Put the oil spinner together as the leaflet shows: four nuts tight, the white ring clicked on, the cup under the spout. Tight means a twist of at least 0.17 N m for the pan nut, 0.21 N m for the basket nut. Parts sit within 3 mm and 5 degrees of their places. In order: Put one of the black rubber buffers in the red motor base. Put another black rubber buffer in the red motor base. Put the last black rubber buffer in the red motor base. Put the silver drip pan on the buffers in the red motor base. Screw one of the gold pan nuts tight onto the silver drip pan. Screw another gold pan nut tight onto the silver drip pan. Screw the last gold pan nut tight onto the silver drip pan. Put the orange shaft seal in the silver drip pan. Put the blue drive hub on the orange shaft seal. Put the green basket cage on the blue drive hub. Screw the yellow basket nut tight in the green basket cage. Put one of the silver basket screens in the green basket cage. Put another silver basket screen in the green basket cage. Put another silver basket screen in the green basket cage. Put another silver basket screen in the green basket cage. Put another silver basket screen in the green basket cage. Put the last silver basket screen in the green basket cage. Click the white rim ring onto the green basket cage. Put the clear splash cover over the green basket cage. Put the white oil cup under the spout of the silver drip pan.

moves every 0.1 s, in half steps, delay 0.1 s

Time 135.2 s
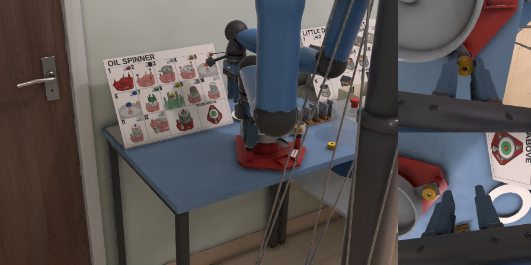C524 R529656661500600500459500591032e597611621 L537667600501600500518500402022e542611520

L502500498500612500500
L502500498500612500500
L502500498500612500500
L502500498500614500500
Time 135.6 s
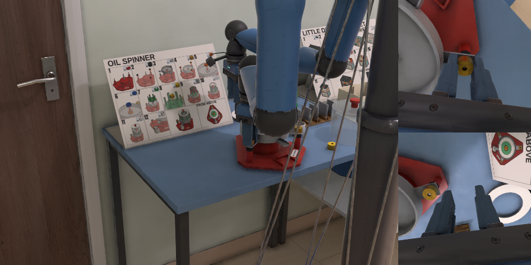C524 R529656661500600500459500591032e597611621 L537667600501600500437500422022e542612520

L502500498500614500500
L502500498500612500500
L502500498500612500500
L502500498500614500500
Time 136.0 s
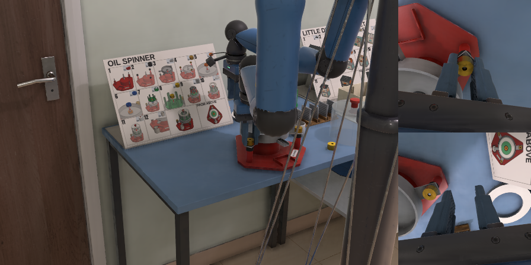C524 R529656661500600500459500591032e597611621 L537667600500600499400500496022e542612520

L502500498500614500500
L502500498500612500500
L502500498500612500500
L502500498500614500500
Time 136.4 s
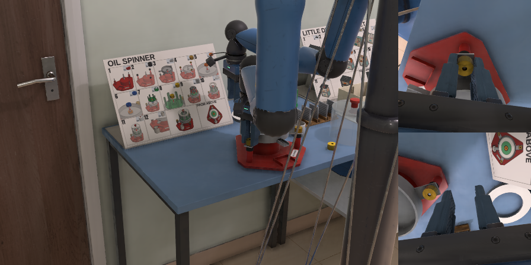C524 R529656661500600500459500591032e597611621 L537667600499600499432500573022e542612520

L502500498500614500500
L502500498500612500500
L502500498500612500500
L502500498500614500500
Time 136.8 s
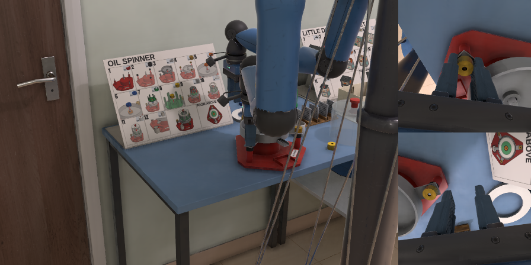C524 R529656661500600500459500591032e597611621 L537667600499600500511500599022e542611520

L502500498500612500500
L502500498500612500500
L502500498500606500514
L502500498500566500507
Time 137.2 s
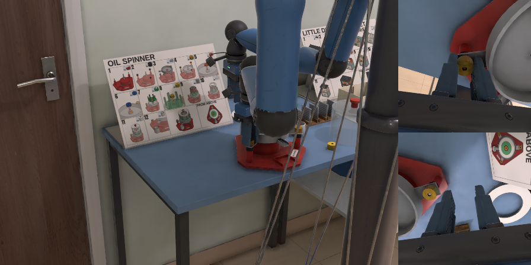C524 R529656661500600500459500591032e597611621 L537667600499600501582500557022e542611519

L502500498500522500500
hold
hold
hold
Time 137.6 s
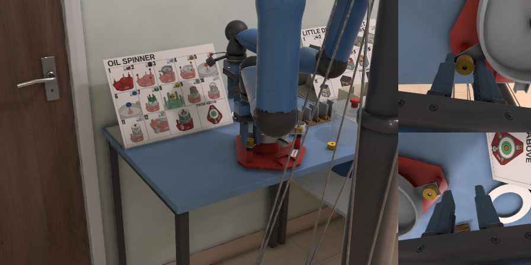C524 R529656660500600500459500591032e597611621 L537668599500600501595500531029e542611519

hold
hold
L500498500500452500500
L500498500500406500500
L500500500500390500500
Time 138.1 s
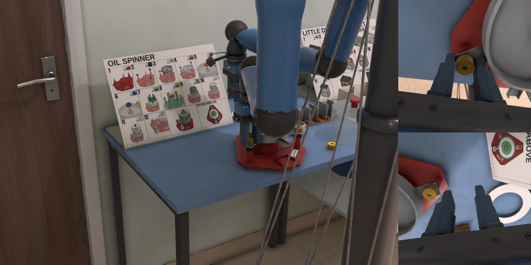C524 R529656661500600500459500591032e597611621 L537667599500600501585500553029e542611519

L500500500500388500500
L500500500500388500500
L500500500500386500500
L500500500498388500500
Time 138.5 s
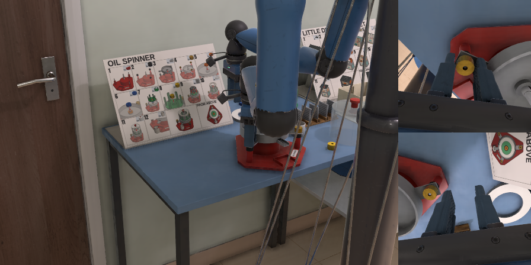C524 R529656661500600500459500591032e597611621 L537667599499600500516500599029e542611519

L500498500498388500500
L500498500500388500500
L500500500500386500500
L500500498500386500500
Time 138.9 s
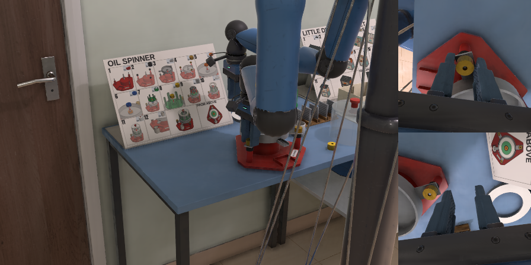C524 R529656661500600500459500591032e597611621 L537667599499600499436500577029e542612520

L500500498500388502500
L502500500500388500500
L502500500500388500500
L500498500500388500500
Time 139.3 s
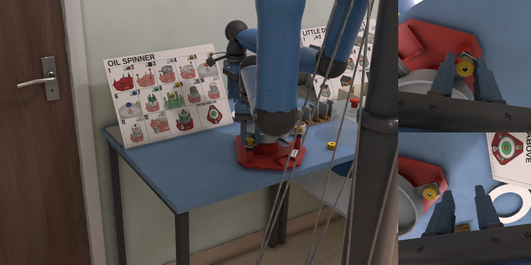C524 R529656660500600500459500591032e597611621 L537667599500600499400500501029e542612520

L500498500500388500500
L500500500500386500500
L500500500500386500500
L500500500500388500500
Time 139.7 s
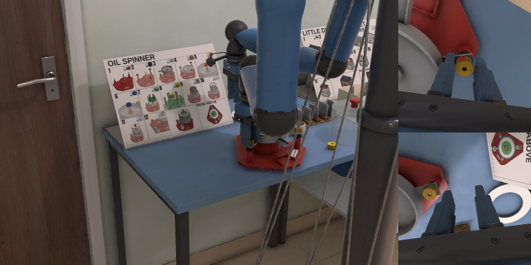C524 R529656661500600500459500591032e597611621 L537667599501600499434500425029e542612520

L500498500500388500500
L500498500500388500500
L500500500500388500500
L500500500500386500500
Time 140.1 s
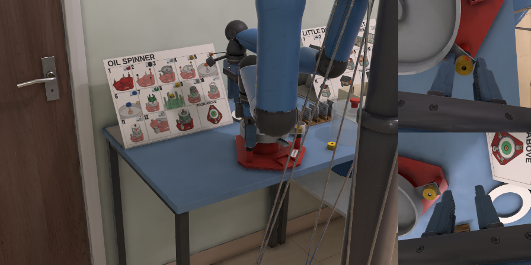C524 R529656661500600500459500591032e597611621 L537667599501600500513500401029e542612520

L500500500500394500471
L500500500500436502500
L500500500500478502500
hold
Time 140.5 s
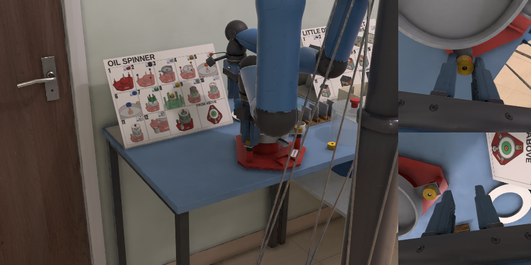C524 R529656661500600500459500591032e597611621 L537667600500600500568500426024e542611520

L502498500
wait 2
L502498500500548500500
L502498500500596500500
L502498500500612498500
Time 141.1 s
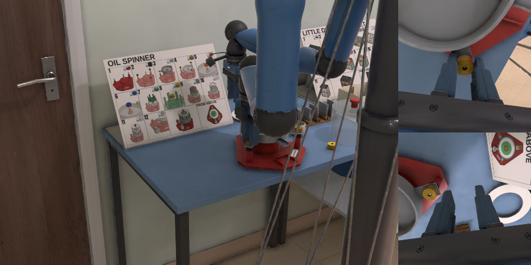C524 R529656661500600500459500591032e597611621 L537667600500600500548500412024e542611520

L502498498500614498500
L502498498500614500500
L502498498500612500500
L502500498500614498500
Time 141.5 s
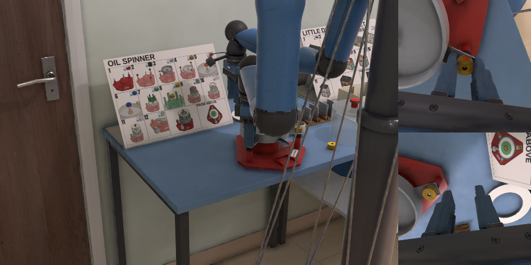C524 R529656661500600500459500591032e597611621 L537667600501600500465500406024e542612520

L502500498500612498500
L502500498500612500500
L502500498500612500500
L502500498500612500500
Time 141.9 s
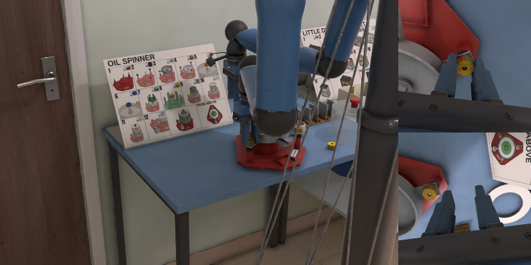C524 R529656661500600500459500591032e597611621 L537667600500600499406500465024e542612520

L502500498498614500500
L502500498498614500500
L502500498500612500500
L500500498500612500500
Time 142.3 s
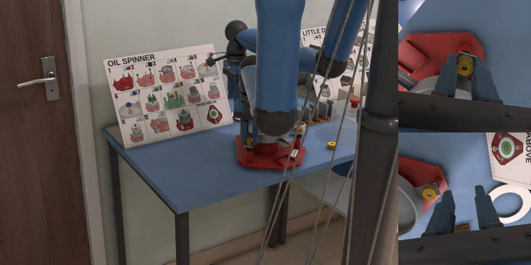C524 R529656661500600500459500591032e597611621 L537667600499600499412500548024e542612520

L500500498500614500500
L500500498500612500500
L500500498500612500500
L500500498500612500500
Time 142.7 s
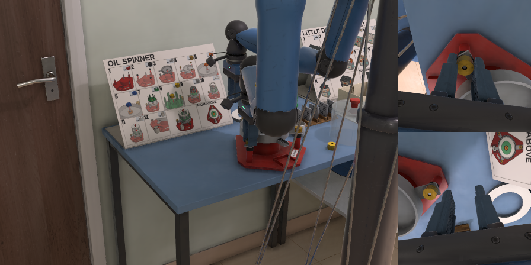C524 R529656661500600500459500591032e597611621 L537667600499600500479500598024e542612520

L500500498500614500500
L500500498500614500500
L500500498500612500500
L500500500500612500500
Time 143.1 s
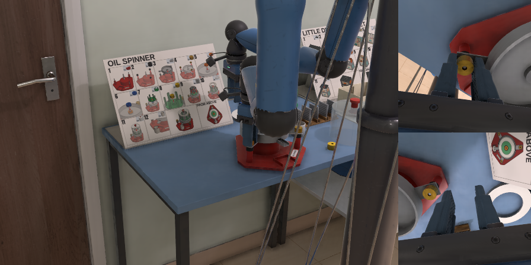C524 R529656661500600500459500591032e597611621 L537667600499600501560500580024e542611519

L500500500500604500514
L500500500500566500506
hold
L500500500500504500500
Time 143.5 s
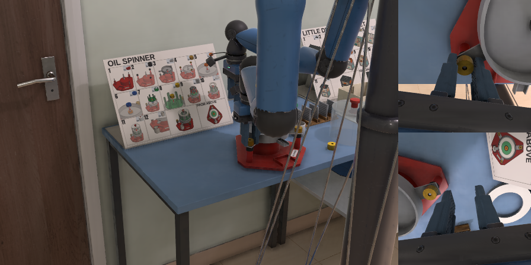C524 R529656660500600500459500591032e597611621 L537667600500600501595500531026e542611519

hold
hold
L500498500500452500500
L500498500500404500500
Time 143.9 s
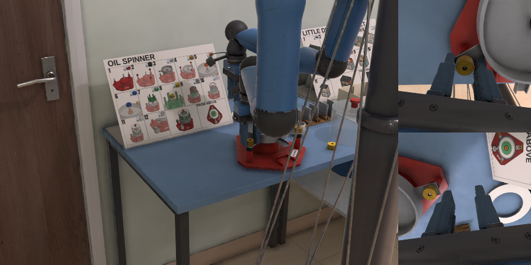C524 R529656661500600500459500591032e597611621 L537668599500600501594500535030e542611519

L500498500500388500500
L500500500500388500500
L500500500500388500500
L502500498500386500500
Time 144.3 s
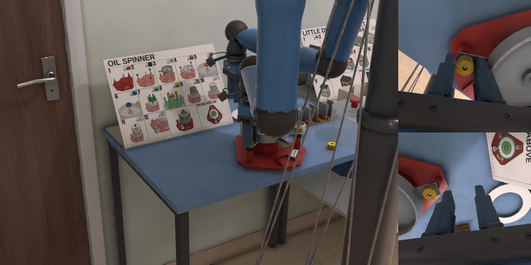C524 R529656661500600500459500591032e597611621 L537667600499600501537500593030e542611519

L502500498498386500500
L500500500498388500500
L500498500500388500500
L500498500500388500500
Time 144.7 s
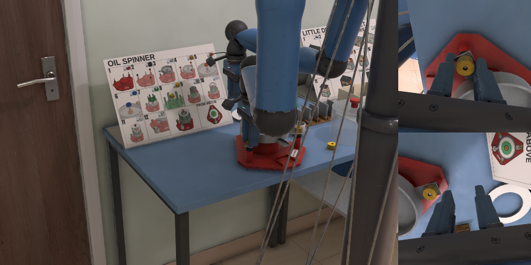C524 R529656661500600500459500591032e597611621 L537667599499600499453500588030e542612520

L500500500500388500500
L500500500500386500500
L500500500500386500500
L502500500500388500500
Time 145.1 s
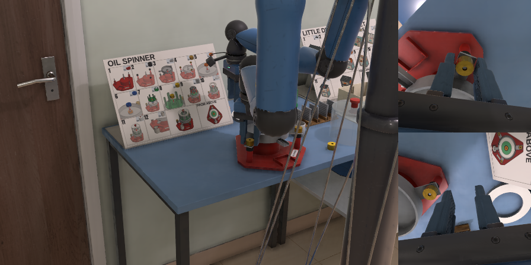C524 R529656661500600500459500591032e597611621 L537667599500600499403500522030e542612520

L502498500500388500500
L500498500500388500500
L500500500500386500500
L500500500500386500500
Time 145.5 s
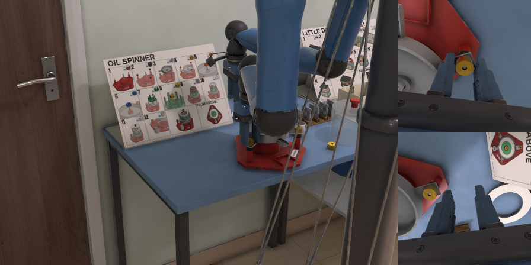C524 R529656661500600500459500591032e597611621 L537667599501600499419500441030e542612520

L500500500500388500500
L500500500500388500500
L500500500500388500500
L500498500500386500500
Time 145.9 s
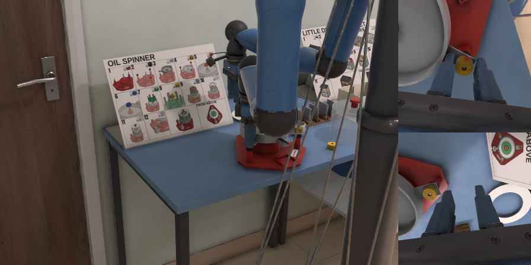C524 R529656661500600500459500591032e597611621 L537667599501600500492500400030e542612520

L500498500500386500500
L500500500500396500470
L500500500500436500500
L500500500500476500500
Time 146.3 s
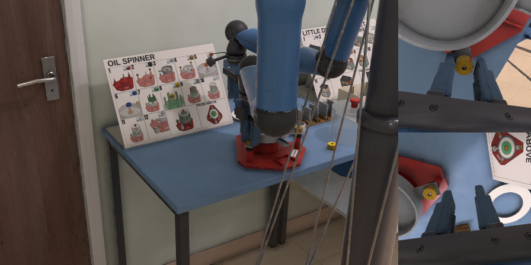C524 R529656661500600500459500591032e597611621 L537667599501600500565500424030e542611520

hold
hold
hold
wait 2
L502498498500550500500
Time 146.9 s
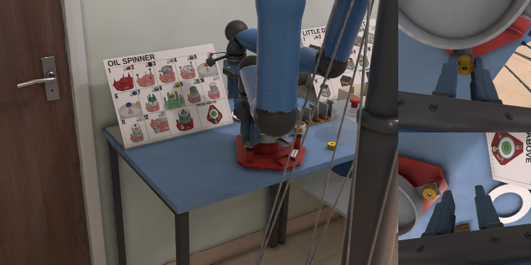C524 R529656661500600500459500591032e597611621 L537667600501600501568500427022e542611519

L502500498500598500500
L502500498500612500500
L502500498500614500500
L502500498500614500500
